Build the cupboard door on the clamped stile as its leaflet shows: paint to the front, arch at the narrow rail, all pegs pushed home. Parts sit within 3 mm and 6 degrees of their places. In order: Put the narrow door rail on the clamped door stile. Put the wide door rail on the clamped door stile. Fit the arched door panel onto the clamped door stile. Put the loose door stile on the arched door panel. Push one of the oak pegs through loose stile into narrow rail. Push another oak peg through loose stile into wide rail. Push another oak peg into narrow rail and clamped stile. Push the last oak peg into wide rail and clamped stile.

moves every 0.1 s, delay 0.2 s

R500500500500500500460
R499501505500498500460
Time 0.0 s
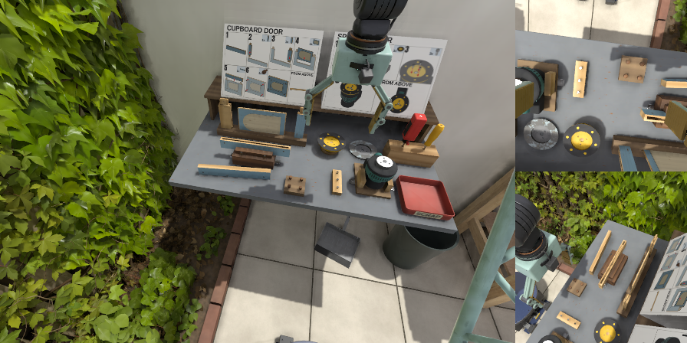C549 R560620398500600500403500522176e555459308

R497502513500496500460
R493504527500489500460
R489505541500480500460
R488506550500471500460
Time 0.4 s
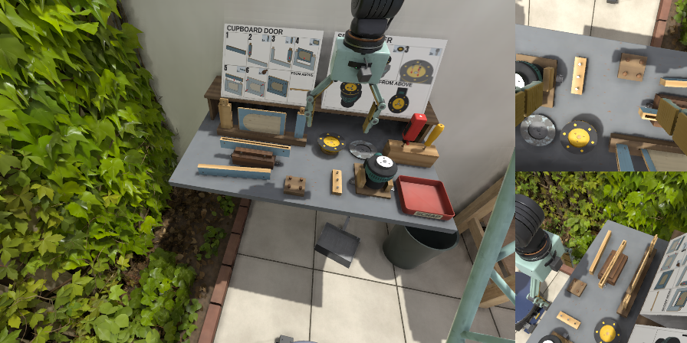C549 R560620402500600500402500518151e555460310

R489506551500465500460
R490506548501463500460
R491506546502462501460
R492507545502461501460
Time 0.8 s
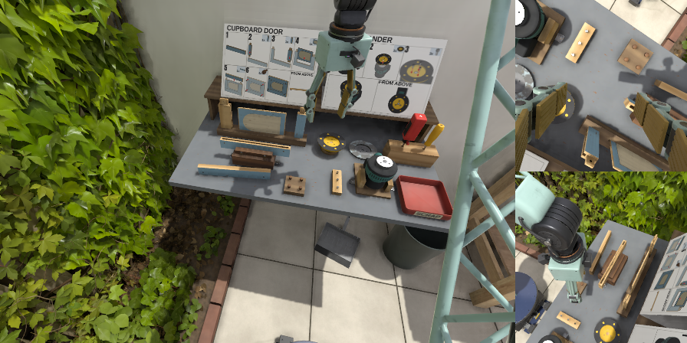C549 R555622422500600498404500473093e553469325

R493507547503461501500
R491509549503462501500
R490510550502463500500
R489511548502467500500
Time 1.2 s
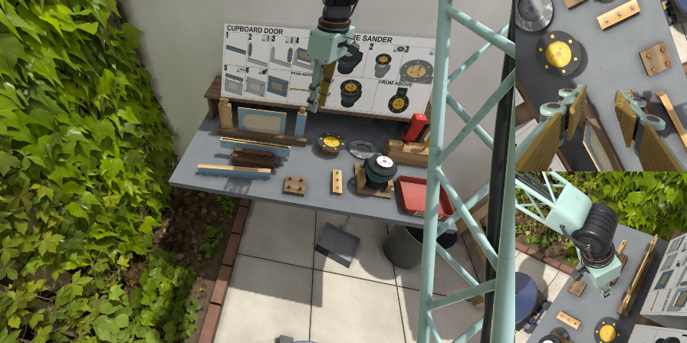C549 R552625441500600498434499425046e552480339

R489512543502474500500
R493510531503483501500
R495511520503491501500
R498508509503496500500
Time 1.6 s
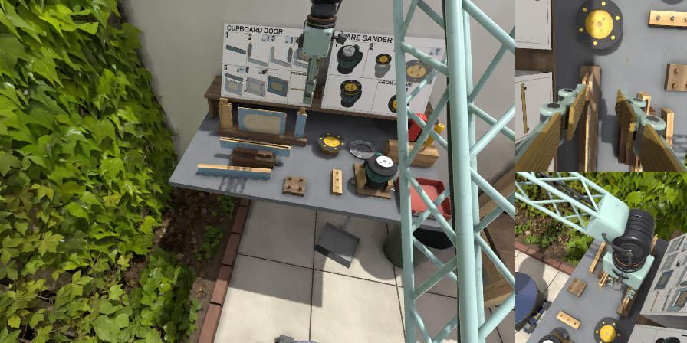C549 R547629460500600497473498404046e549496354

hold
R500500500
hold
hold
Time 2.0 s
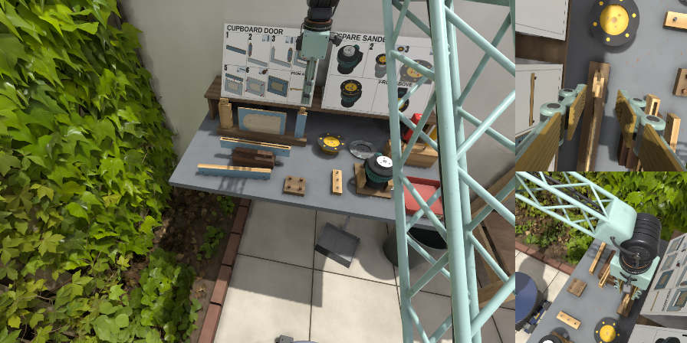C549 R546632464500600499479499402046e548500357

R500504501
R500511503
R499524504501499500500
R499537503
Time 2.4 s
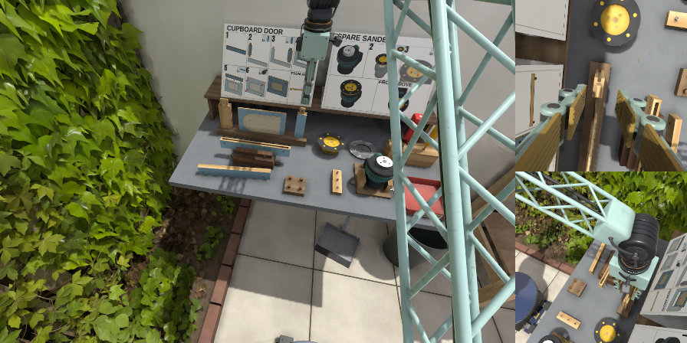C549 R546633464500600500479500402046e549499357

R499545502
R500548502
R500543501
R500535500
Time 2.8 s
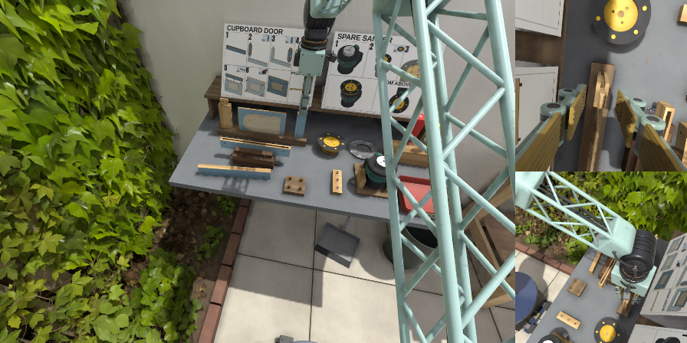C549 R546649465500600500480500402046e548506362

R499524500
R499515500
R500508499
hold
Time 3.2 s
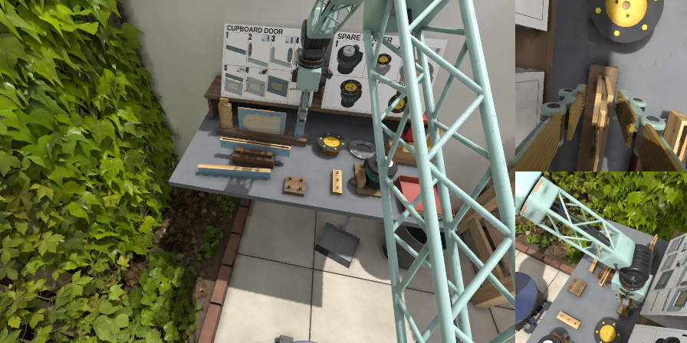C549 R546663465500600500480500402046e548513367

hold
R500500500500500500460
R500500500500500500460
R500500500500500500460
hold
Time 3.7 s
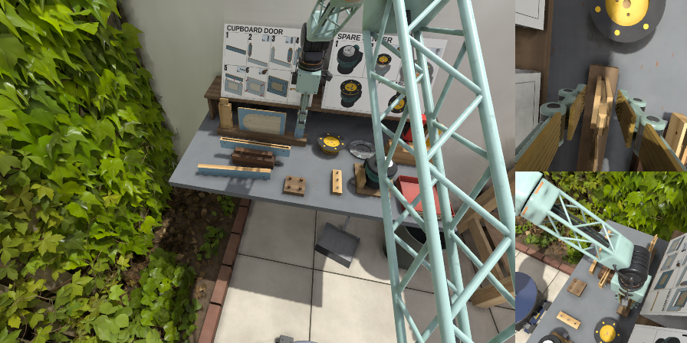C549 R546664465500600501480501402046e548514367

R500500500500500500466
hold
hold
R500495500
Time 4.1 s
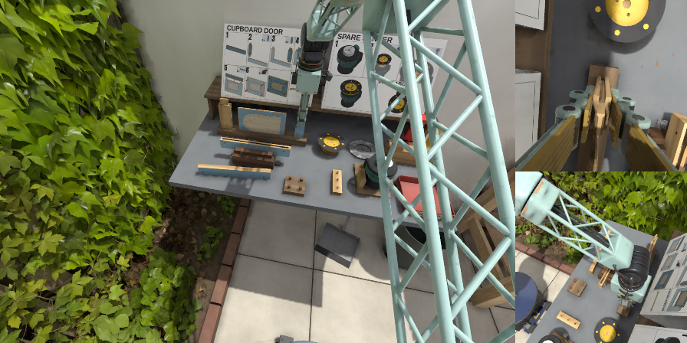C549 R546664465500600501480501402019e548514367

R500487500
R500474500
R499463499
R494459497
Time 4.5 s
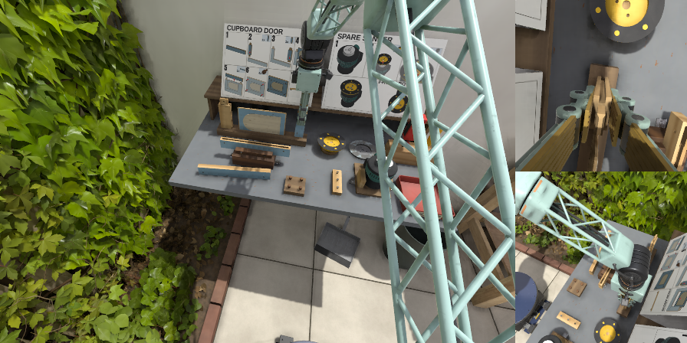C549 R546662465500600501480501402019e548512366

R486461495
R474470492
R462478487
R453486484499500500500
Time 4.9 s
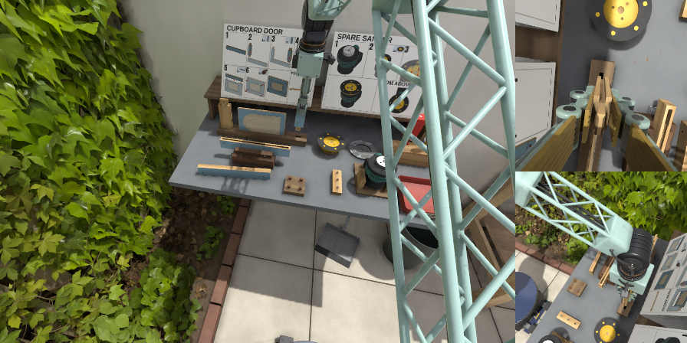C549 R543646464500600502479502402019e547504360

R448492483
R447496483
R447498483
R447499485
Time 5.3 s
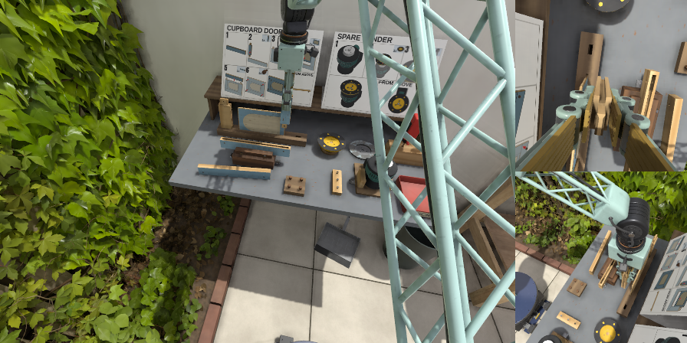C549 R525639458501600502479502402019e536497354

R448499487
R448499487499501501500
R446498487
R445498489
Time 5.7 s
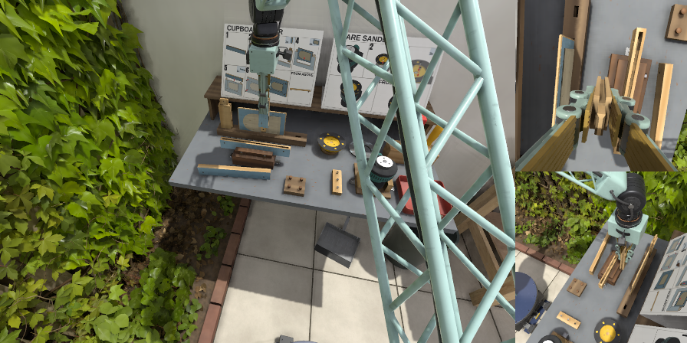C549 R502638451501600501479501402019e524496351

R446499491
R450501492
R455503494
R467506497
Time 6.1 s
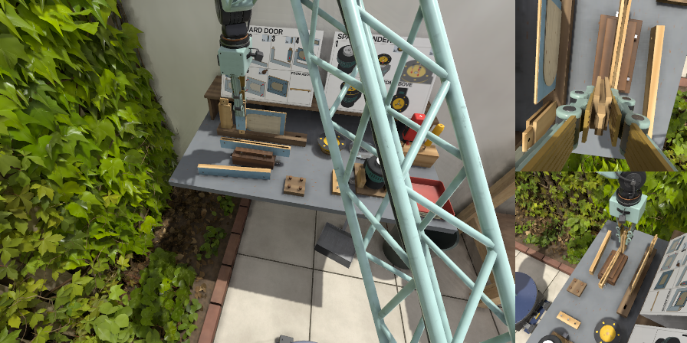C549 R479638447501600501478501402019e511497348

R482508499
R493507499
hold
R500500500
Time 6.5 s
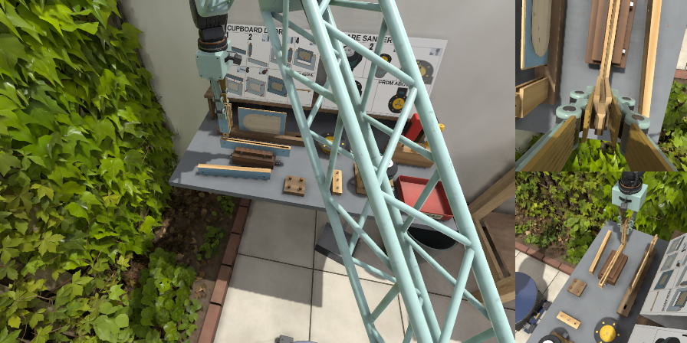C549 R464640445502600500479501402019e503501348

hold
hold
hold
R501501499
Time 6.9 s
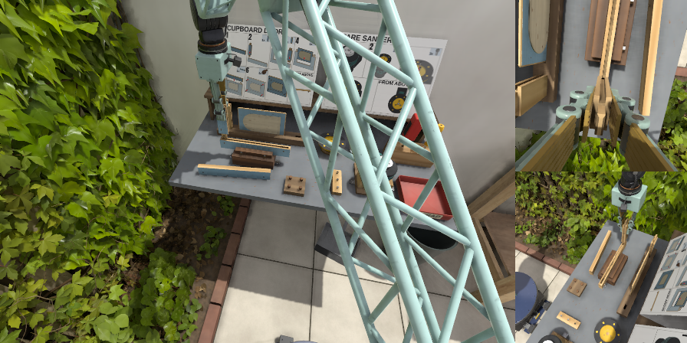C549 R464641445500600500479501402019e503501348

R501503497501500500500
R500504498
R498504499
R498504501
R498505501
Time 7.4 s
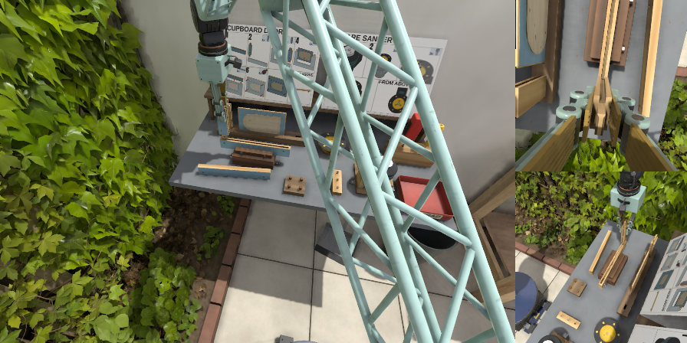C549 R464642444500600501479501402019e503500348

R500508501
R501513501
R502515500
R501514500
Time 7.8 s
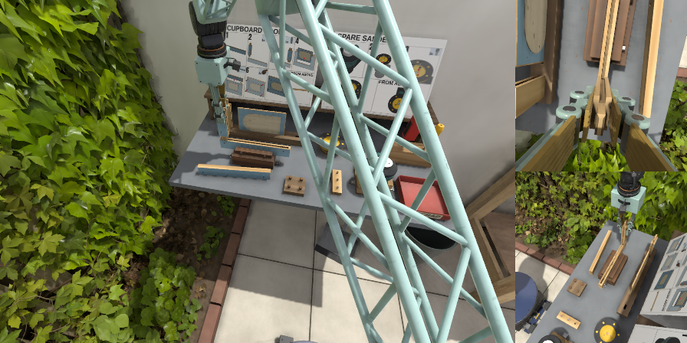C549 R463644444501600501479501402019e502502349

R500509500
hold
hold
R501503500501500499527
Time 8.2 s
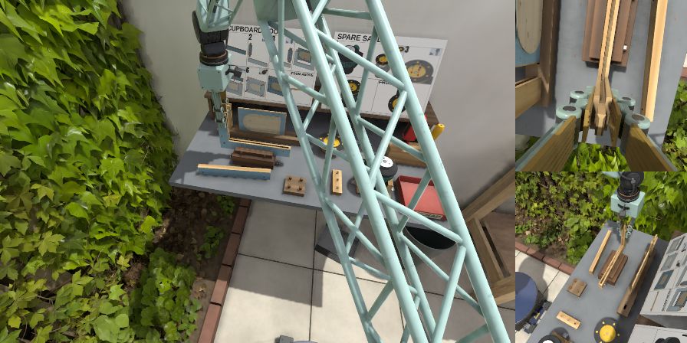C549 R464649444500600501479501402019e502504351

hold
R501503501
R500501500500500500500
hold
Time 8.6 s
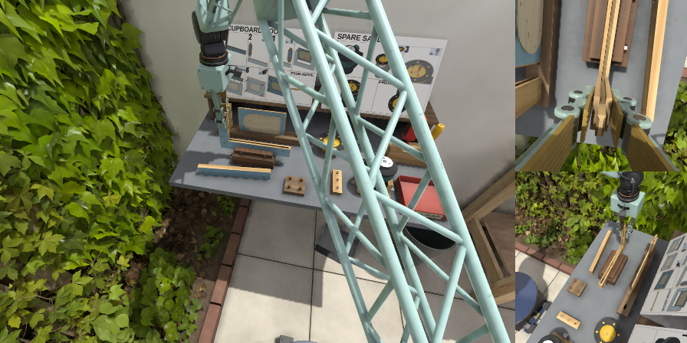C549 R464650444500600501479501402028e502504351

hold
R499499500
R498493500
R495486501
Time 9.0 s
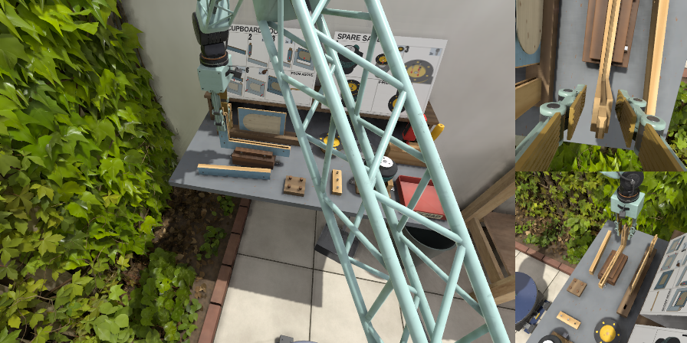C549 R464650444500600501479501402046e502504351

R486474502
R478467503
R474467506
R475475511
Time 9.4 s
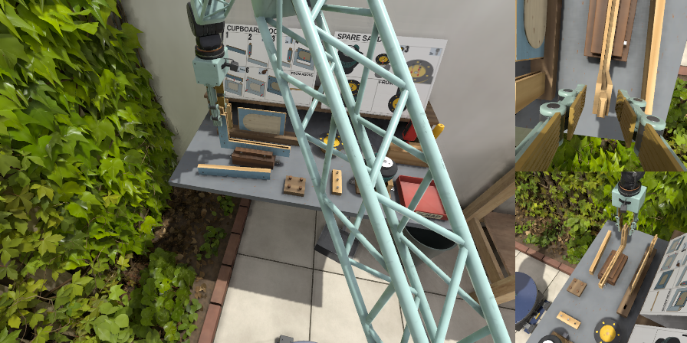C549 R460642445500600501479501402046e501502349

R482485520
R491492527
R501498537
R508501545500500501500
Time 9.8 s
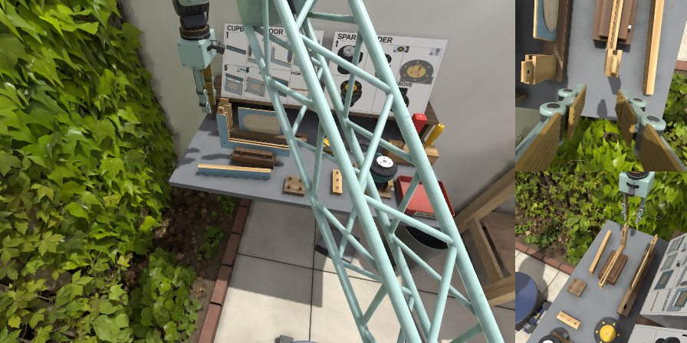C549 R451632451501600501479501402046e497505349

R516503549
R520505548500500501500
R520506542
R517507535
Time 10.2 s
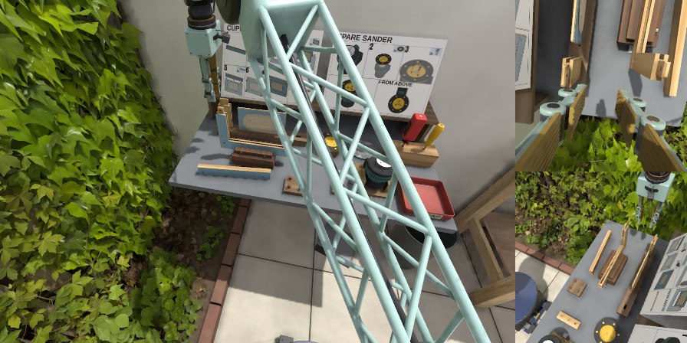C549 R455631469501600500479500402046e497521361

R511507523
R506508514
R502506506
hold
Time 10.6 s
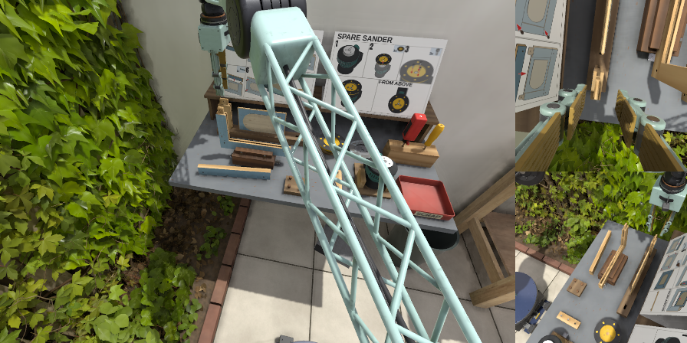C549 R461634482500600499479499402046e501538371

hold
hold
R500507501
R500515501
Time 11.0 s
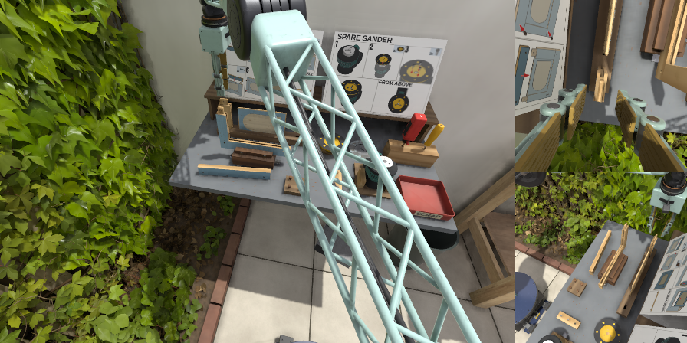C549 R462635483500600500479500402046e501540372

R500529501
R500538501
R500544501
R500542502
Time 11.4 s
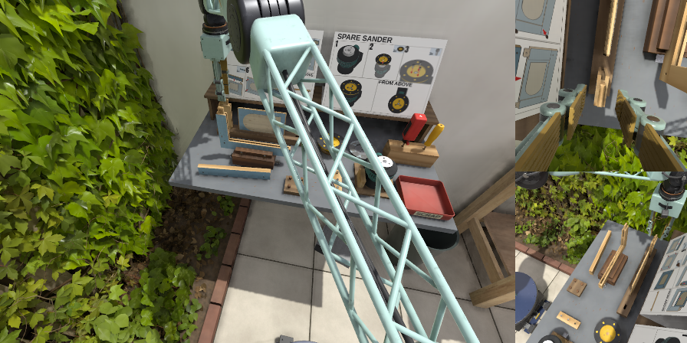C549 R462643483500600500479500402046e501542373

R500536501
R501529501
R501518501
R501512501501500500460
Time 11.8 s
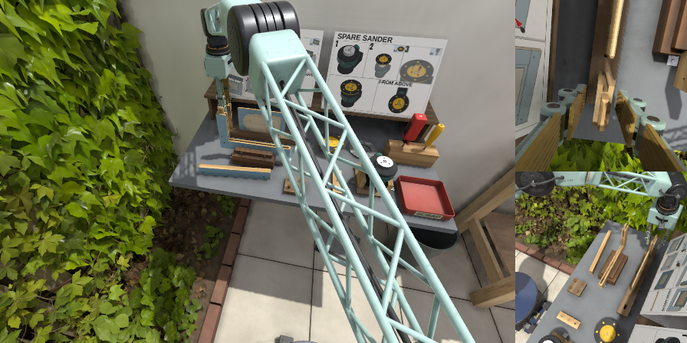C549 R462661483500600500479500402046e500549375

R500505500501500500460
R500501500501500500460
hold
R500500500500500500466
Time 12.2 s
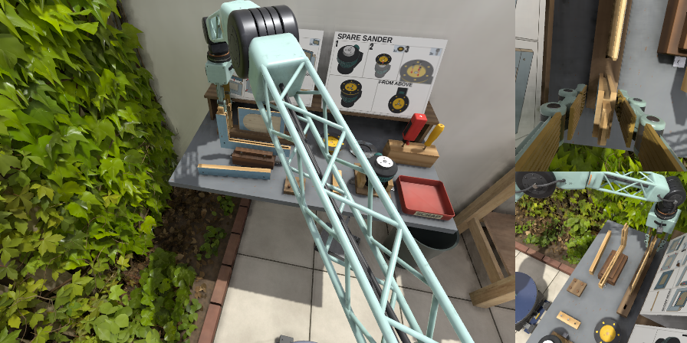C549 R462665484500600500479500402041e500551376

hold
hold
hold
R500499501
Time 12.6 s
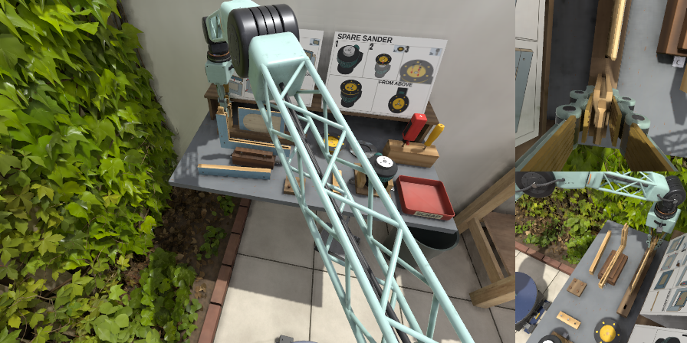C549 R462665484500600500479500402019e500550376

R500492501
R500481500
R500467500
R501457498501503500500
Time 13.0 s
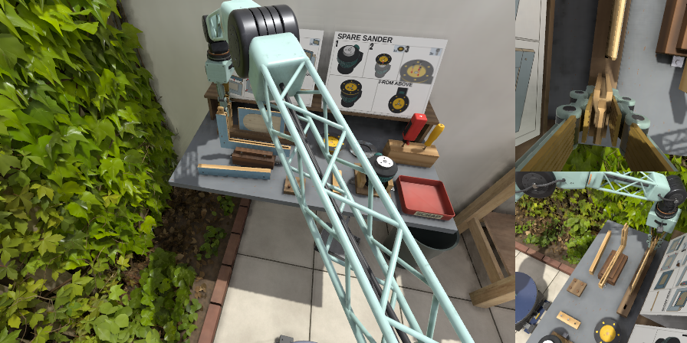C549 R462663483500600500479500402019e500551376

R506450492500514500500
R511450484499526500500
R516459477499534500500
R520472472498537500500
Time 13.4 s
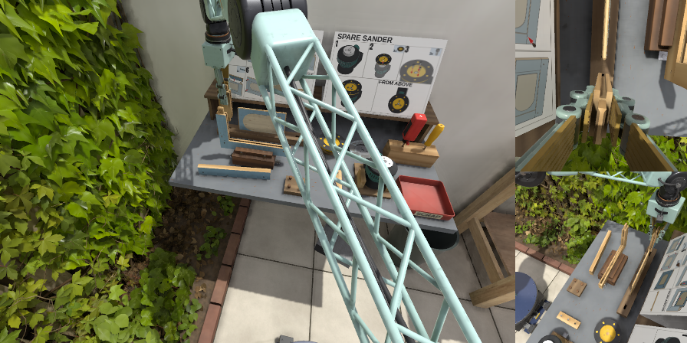C549 R464645481500600502465502406019e501539372

R521484469498539500500
R521491469498539500500
R521497471498539500500
R521500473498538500500
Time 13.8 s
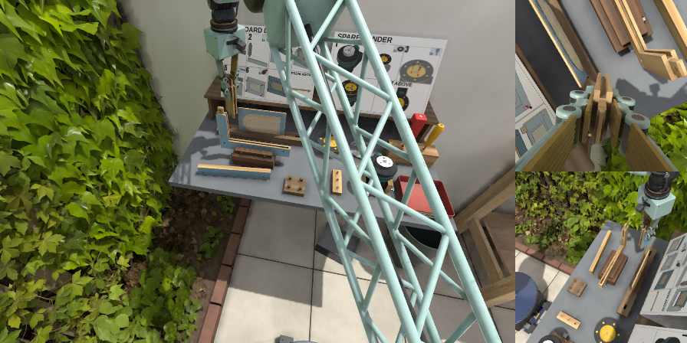C549 R471634470500600502420501439019e507517362

R521502474498539500500
R521503475498539500500
R522504476498539500500
R522503478499539500500
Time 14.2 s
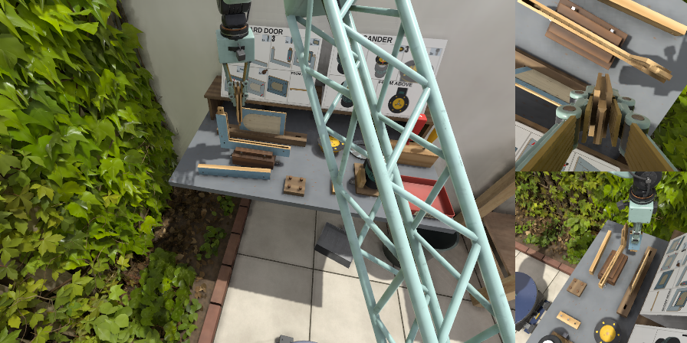C549 R480635458499600501400499493019e512504354

R523503479499539499500
R524503480498539499500
R526505481498539500500
R528504481499539500500
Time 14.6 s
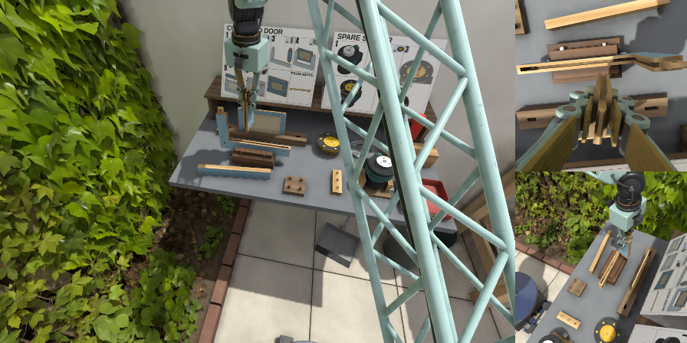C549 R490636449500600502413499550019e518495349

R530503482499539500500
R531502482499539500500
R535502482499538500500
R538502482499537500500
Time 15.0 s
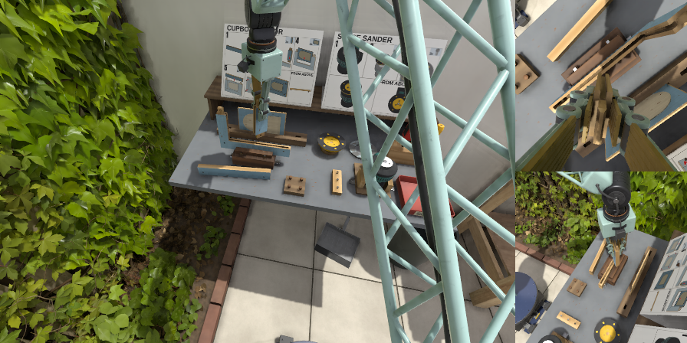C549 R503638441499600501456499590019e524489344

R540501484498534499500
R539503487498529499500
R529504492499519499500
R517505495499510499500
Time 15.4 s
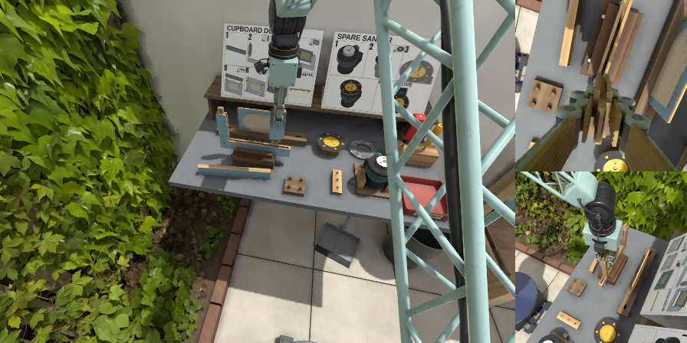C549 R519639434499600501508499600019e533483340

R507503498
hold
R500500500500500499500
hold
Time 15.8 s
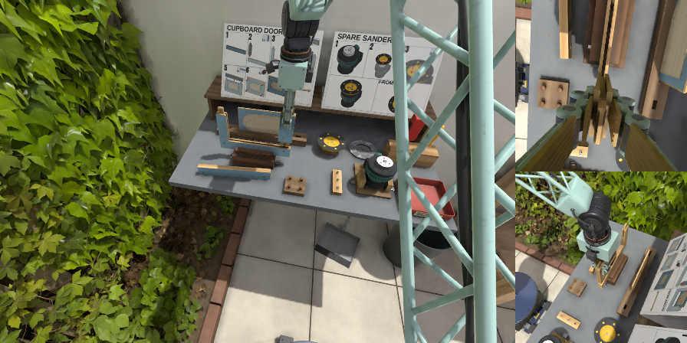C549 R526641431499600500521500598019e537482340

hold
R498501501
R497504502499500500500
R499505501
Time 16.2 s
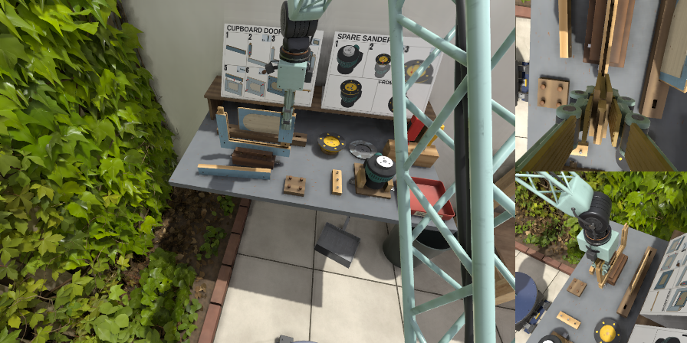C549 R526641432500600500522500598019e537482340

R501505501
R502503500
R502505500
R500508500
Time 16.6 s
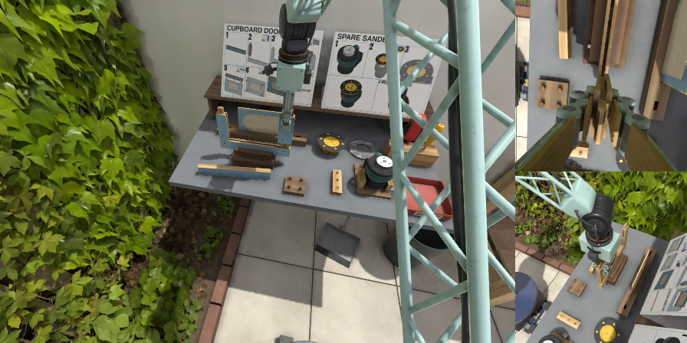C549 R525643432500600499522501598019e536484342

R499513500
R499516500
R500516500
R500510500
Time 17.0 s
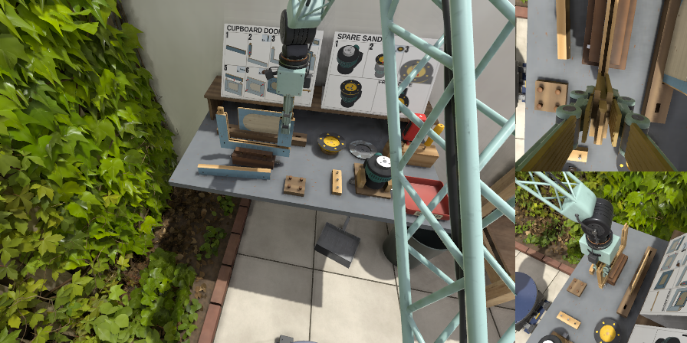C549 R525647432500600499522501598019e537485343

hold
hold
R500504500500500500521
hold
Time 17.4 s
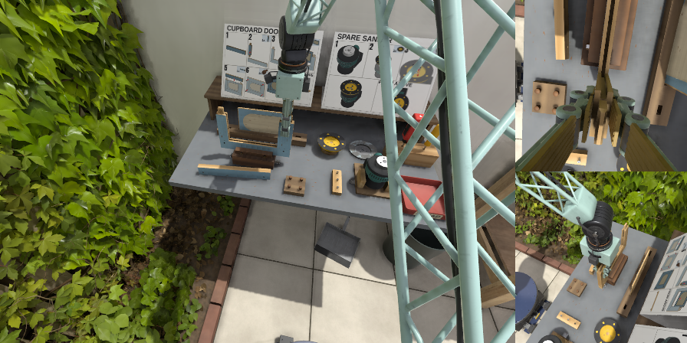C549 R525650432500600499522501598019e536487345

hold
hold
hold
hold
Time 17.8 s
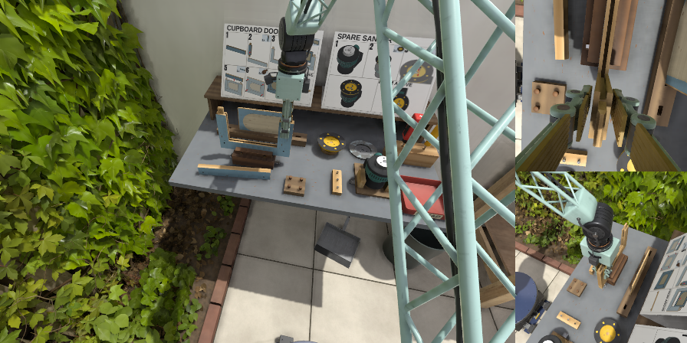C549 R525651432500600499522501598036e536487345

R497498501
R491496502
R479494504
R465492509
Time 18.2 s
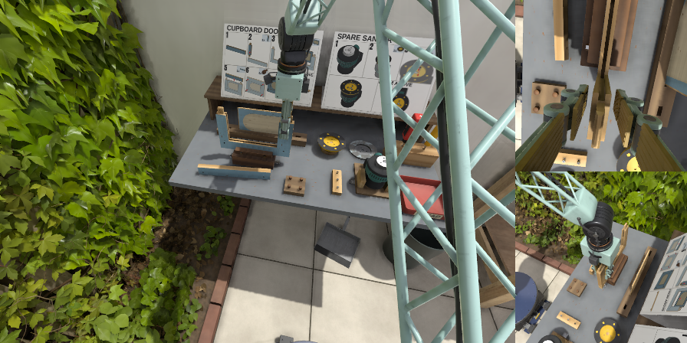C549 R524650432500600499522501598040e536488345

R457491518
R458490528
R465491538501500501500
R472491546502500501500
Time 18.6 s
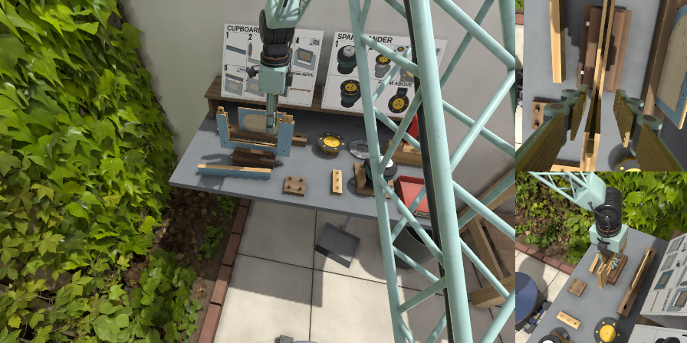C549 R510646438500600499522501598040e529489346

R476493551
R478494554503500501500
R482498552
R486501548504500500500
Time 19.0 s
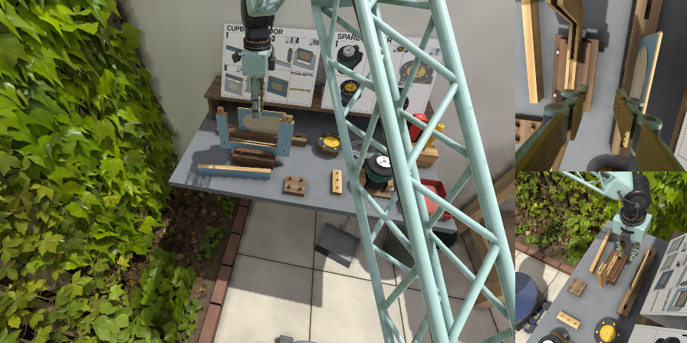C549 R498642457501600499522501598040e522501355

R489507538
R493509524
R497507512
R499504505
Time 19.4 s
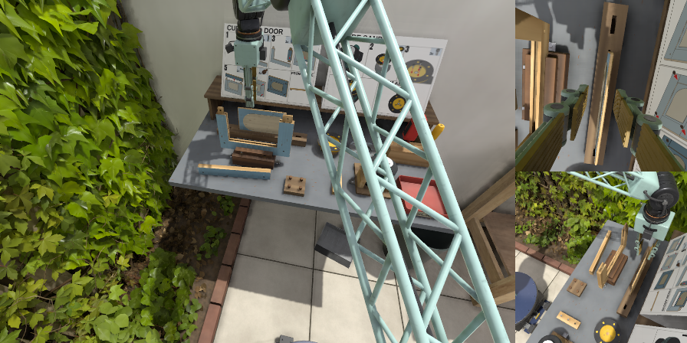C549 R492643475501600500522499598040e517518365

hold
hold
hold
R500506500
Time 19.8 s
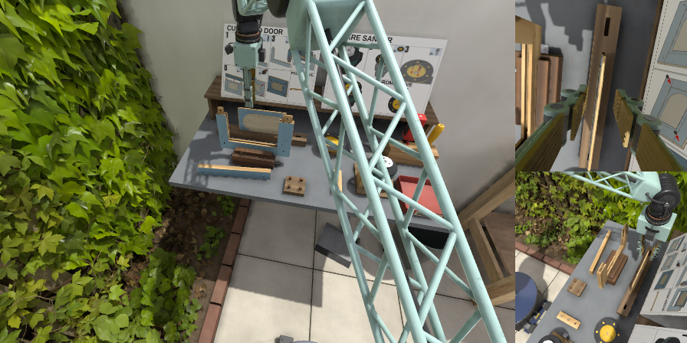C549 R491645477501600502522498598040e517521367

R500515500501499501500
R500530500
R500540500
R500545500500500500500
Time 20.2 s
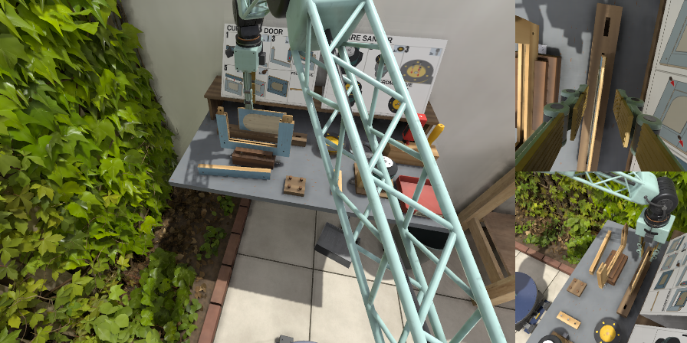C549 R491649477500600503521497598040e517521367

R500543500
R500536500
R500529500
R500519500
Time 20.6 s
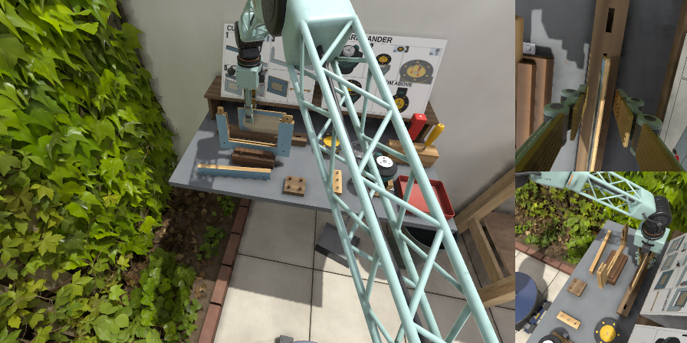C549 R491667477500600502521498598040e516529372

R500511500
R500504500
R500501500
hold
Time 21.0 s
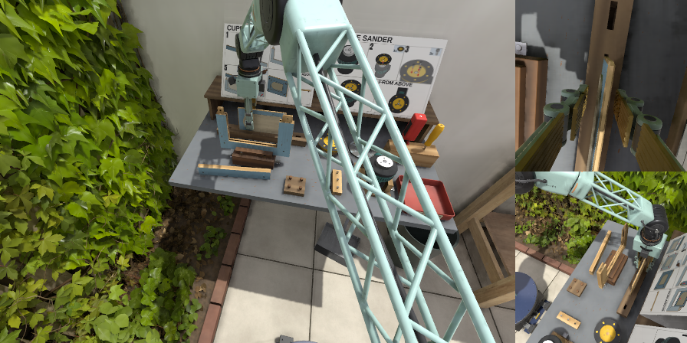C549 R491675477500600503521497598040e515534374

R500500500500500500460
hold
hold
hold
